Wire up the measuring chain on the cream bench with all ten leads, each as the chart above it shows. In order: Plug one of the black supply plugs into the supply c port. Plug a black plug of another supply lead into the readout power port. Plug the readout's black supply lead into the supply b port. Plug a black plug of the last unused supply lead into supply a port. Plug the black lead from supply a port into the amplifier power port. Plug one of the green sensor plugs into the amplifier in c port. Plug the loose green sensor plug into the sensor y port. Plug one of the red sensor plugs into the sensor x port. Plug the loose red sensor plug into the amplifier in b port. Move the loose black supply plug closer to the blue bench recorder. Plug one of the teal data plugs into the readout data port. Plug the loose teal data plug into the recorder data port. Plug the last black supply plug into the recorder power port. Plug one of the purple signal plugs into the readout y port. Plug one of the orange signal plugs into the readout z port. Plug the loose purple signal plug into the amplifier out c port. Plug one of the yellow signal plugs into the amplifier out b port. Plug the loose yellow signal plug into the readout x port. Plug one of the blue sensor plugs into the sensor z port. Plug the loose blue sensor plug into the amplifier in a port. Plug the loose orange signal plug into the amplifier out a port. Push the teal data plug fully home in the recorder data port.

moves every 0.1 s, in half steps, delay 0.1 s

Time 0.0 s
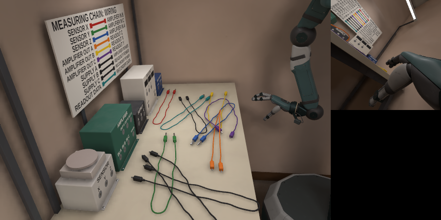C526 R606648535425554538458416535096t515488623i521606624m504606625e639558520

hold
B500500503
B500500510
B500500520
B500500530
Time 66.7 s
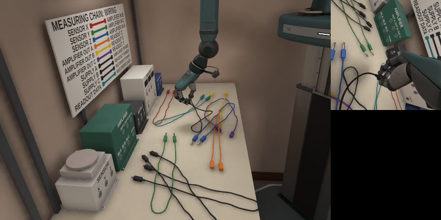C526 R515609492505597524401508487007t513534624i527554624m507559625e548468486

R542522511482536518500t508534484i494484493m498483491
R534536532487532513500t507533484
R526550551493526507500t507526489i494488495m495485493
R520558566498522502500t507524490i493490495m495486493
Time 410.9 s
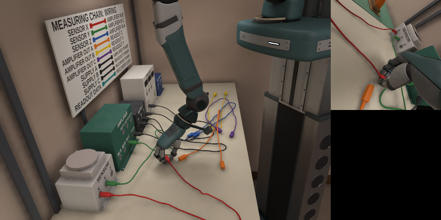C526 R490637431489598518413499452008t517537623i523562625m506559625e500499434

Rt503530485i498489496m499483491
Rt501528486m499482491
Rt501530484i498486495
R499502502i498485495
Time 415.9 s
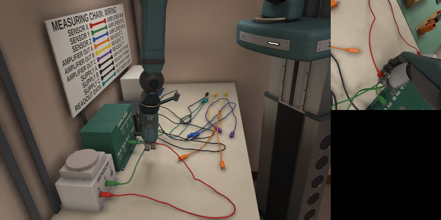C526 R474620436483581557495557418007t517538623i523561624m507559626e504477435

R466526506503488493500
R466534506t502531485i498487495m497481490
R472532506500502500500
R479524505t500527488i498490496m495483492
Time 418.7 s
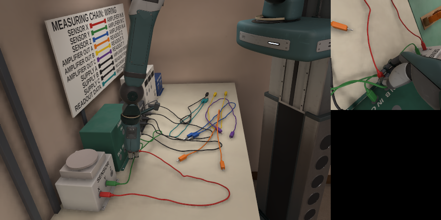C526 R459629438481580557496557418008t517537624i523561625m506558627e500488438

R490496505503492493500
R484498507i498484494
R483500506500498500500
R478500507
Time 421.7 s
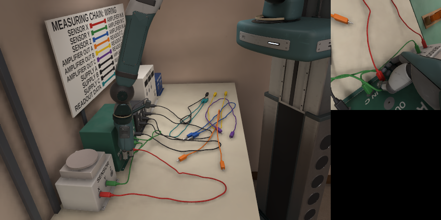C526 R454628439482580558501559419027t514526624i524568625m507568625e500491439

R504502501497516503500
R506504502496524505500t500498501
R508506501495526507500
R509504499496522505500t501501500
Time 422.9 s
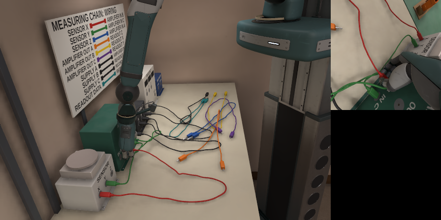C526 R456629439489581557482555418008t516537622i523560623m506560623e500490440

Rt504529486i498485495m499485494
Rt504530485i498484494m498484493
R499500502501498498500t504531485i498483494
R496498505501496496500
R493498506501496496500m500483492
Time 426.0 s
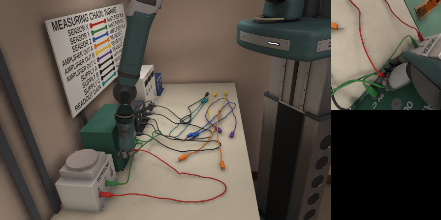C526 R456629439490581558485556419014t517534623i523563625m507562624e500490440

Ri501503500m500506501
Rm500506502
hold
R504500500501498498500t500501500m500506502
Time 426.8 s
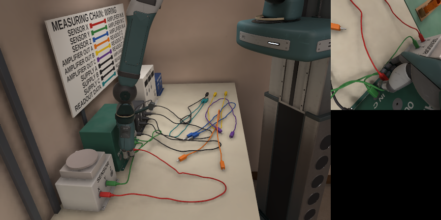C526 R457629439491581558487557419020t515529624i524564625m506565626e500490440

Ri500496500m500494499
Rt500503500i500495500m500494499
Rt500504500i500501500m500498499
Rt500504500
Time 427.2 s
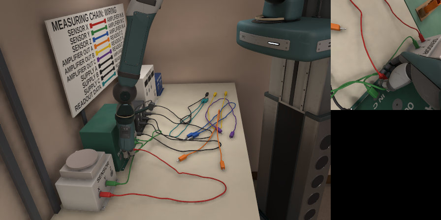C526 R457629439491581558487557419013t515534624i524561626m506561626e500490440

Rt500504500
Rt501505498i499495499m500495498
Rt502518493i498488497m499488495
Rt504530485i497481493m499481491
Rt505534482i497480492m499480490
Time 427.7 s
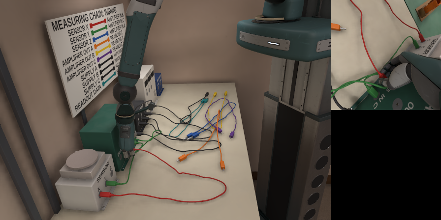C526 R457629439491581558487557419010t515536624i524561625m506561626e500490440

hold
hold
Rt504534482i496480492m494481490
Rm494480490
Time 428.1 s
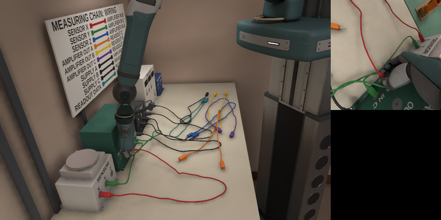C526 R456629439491581558487557419007t516537623i525560625m511560625e500490440

hold
hold
R493502502t505531485i492485494m498480491
R487504501500502500500t504526488i493487495m499483492
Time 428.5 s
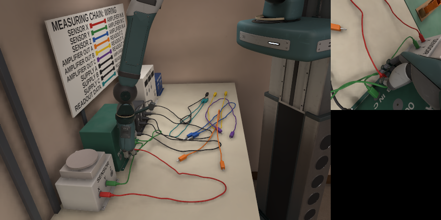C526 R457629439491581558487557419006t514538623i528557625m506561626e500491440

R478502502499502502500t505530486i494485494m501481491
R470500506t507533483i495482492m502480490
R466500504t506535482i493481492m498479490
R467500507i493479491
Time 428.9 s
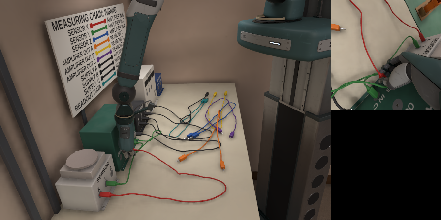C526 R456629439492581558487557419007t518537624i526560626m509560626e499492440

R472500506m498479489
R473500504
R483500504
R497502503
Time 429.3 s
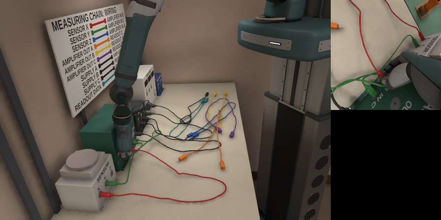C526 R455629439493581558488557419007t521537624i521560626m505559626e499493440

R499502504
R497502503
R497502503
hold
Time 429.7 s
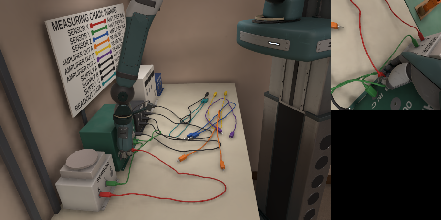C526 R455629439491581558487557419007t520537624i521560626m506559626e499492440

hold
R495500507501500498500
R493500508501500496500
R486500508501500498500
R480500507
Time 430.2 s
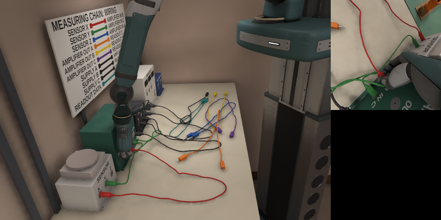C526 R455629439493581558489558419007t521537624i521560626m506559626e499492440

R474500507
R469498509
hold
R473500509
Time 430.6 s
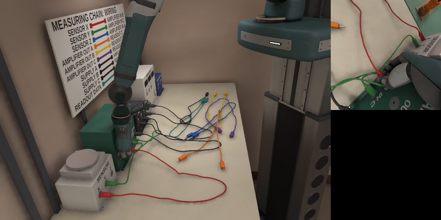C526 R454629440492581559489558419007t522538624i521560626m506560626e499493440

R484500507
R493500506
R493500506
hold
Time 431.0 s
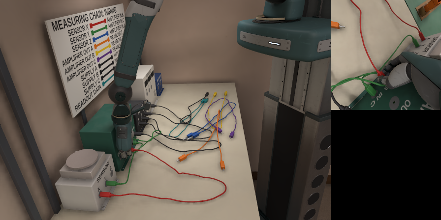C526 R455629440492581558489558419007t521538624i521560626m506560626e499492440

R492500505
hold
R499500502500500500500
hold
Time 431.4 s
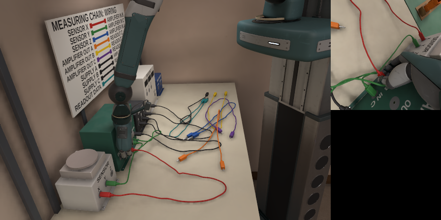C526 R455629439493581558490558419007t521538624i521560626m506560626e499492440

hold
hold
R500500500500500500500
hold
hold
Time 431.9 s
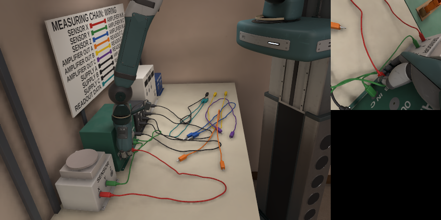C526 R455629439493581558490558419007t521538624i521560626m506559626e499492440

hold
Rt500535482
Rt499529486i499481492m499483491
Rt496512495i501492496m500494496
Rt495494500i501504499m501505499
Rt495489500i502507499m502507499
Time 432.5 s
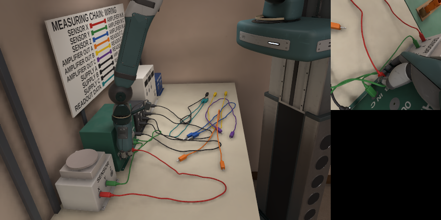C526 R455629439493581558490558419010t519536624i522561625m505561625e499492440

Rt495489501i502507500m501508500
Rt497491500m501504500
Rt497494500i501501500
Rt498496500
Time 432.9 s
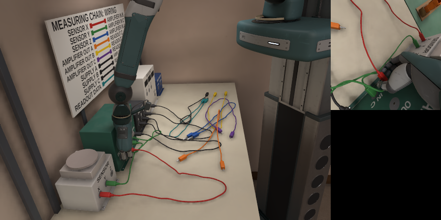C526 R455629439493581558490558419028t514525624i524568625m507567625e499492440

R504500501499502504500i500499500
R508500501498504510500t500500501m500498500
R508500501498504510500t501505500i500496500m500495500
Rt502506500
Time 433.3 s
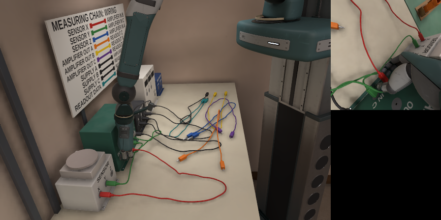C526 R456629439490581558486556419028t513524625i524567625m507566625e499491440

Rt502506500i500496500m500495500
R500500500500500500500t501505500i500496500m500495500
Rt500504500i500496500m500498500
Rt500505500i500496500m500501500
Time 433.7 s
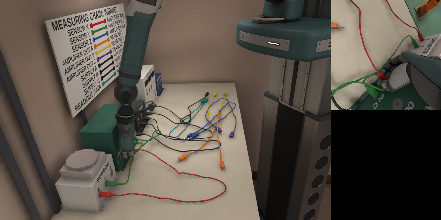C526 R456629439489581558485556418015t515532624i524561625m507561626e500490440

Rt500505500i500499500
Rt500505500i500501500
Rt500503499i499497499m499497499
Rt502517493i498489497m499490496
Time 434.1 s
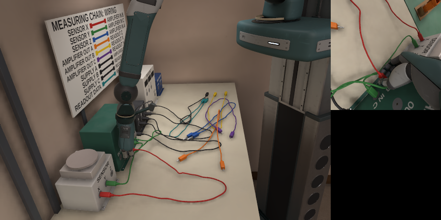C526 R456629439489581558485556418010t515536624i524560625m506561625e500490440

Rt504530486i497482494m499484493
Rt505536481i497480492m499481491
hold
hold
Ri494481492m497482491
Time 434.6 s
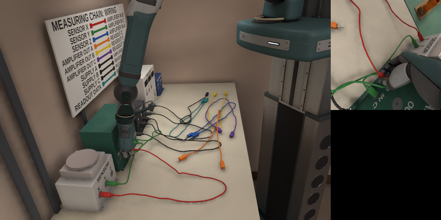C526 R456629439489581557485556418007t516537624i526559625m508560625e500490440

R502500501t504536481
hold
Ri498479491m499481490
R504500500
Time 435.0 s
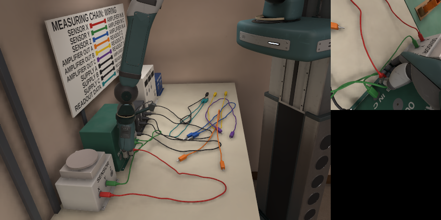C526 R456629439489581558485556418007t515537624i522559626m508560625e500490440

R518500498
R534500496500498500500
R550500494501496498500
R555500491501496498500
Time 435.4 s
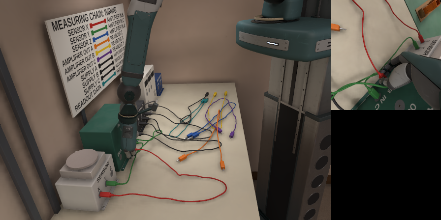C526 R461629439488581557486556418007t515537624i524559625m510559625e500488439

R540498492500496500500
R523500496
hold
hold
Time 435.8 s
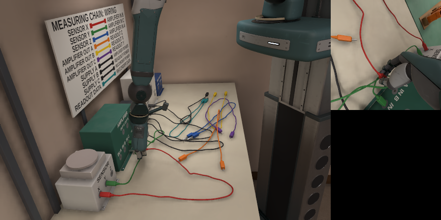C526 R467629438487581557487556418007t514537624i524558625m510560625e501486437

hold
R513476490499502502500
R526450478495506507500
R538426468494508510500
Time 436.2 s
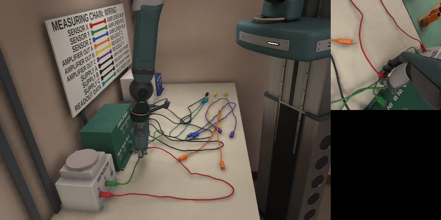C526 R469626436487581556485555418007t514537624i524558625m510560625e501484437

R547410462491510512500
R553400458489510513500
R556398455488510515500
R559408448483512515500
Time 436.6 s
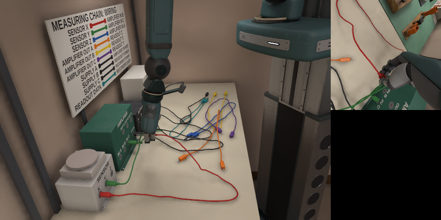C526 R481603426482584551473545415007t514537624i524558625m511560625e514459431

R564424441482512514500
R572450429477510515500
R578472421471508514500
R582494416467508513500t512536481m494481490
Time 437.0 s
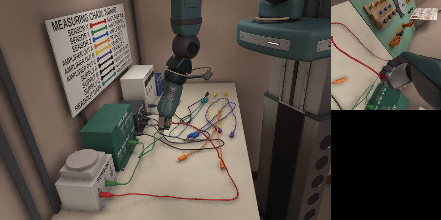C526 R496591411475589537461526411005t509538623i524556625m511560625e526448424

R585512415463506512500
R583536425465504508500
R580554437466502504500
R576572448470500501500
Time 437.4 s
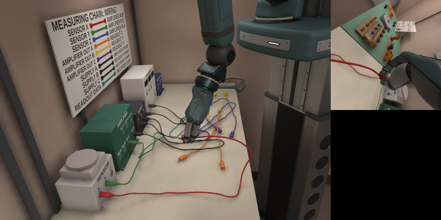C526 R513597395470594514457499410006t510537623i524556625m511560625e528459407

R573586455470498499500
R566590463473498498500
R554586476475500497500t513537481i496483492m494479489
R530574494480506497500
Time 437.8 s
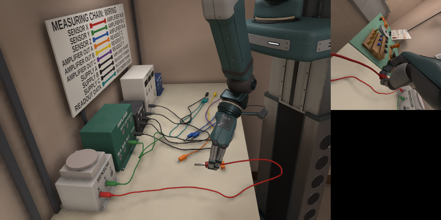C526 R526615386471596495457482411006t510537623i524556625m510561626e528487391

R503560514486512499500
R474544533492520499500
R451532548496524499500
R443528553500526500500t508538480i495480492m500482491
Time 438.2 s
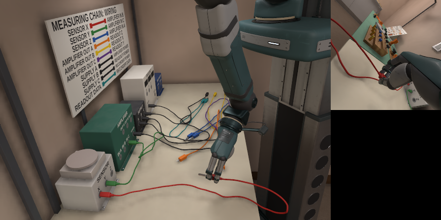C526 R522625392471595492446476420007t515536624i524558625m505558625e522501395

R443528553500524500500
R448528546500522500500
R453530544500520500500t502538480i502478490m498485492
R460528538500518500500t499537480
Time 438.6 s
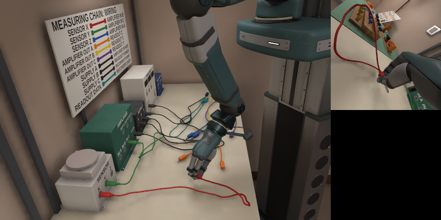C526 R511632402470595497432476430005t522537624i516559626m506555624e512507406

R466526532502514501500
R476520523502508501500t494535481i504476489m501488494
R486514514500506500500
R493508506t492534481
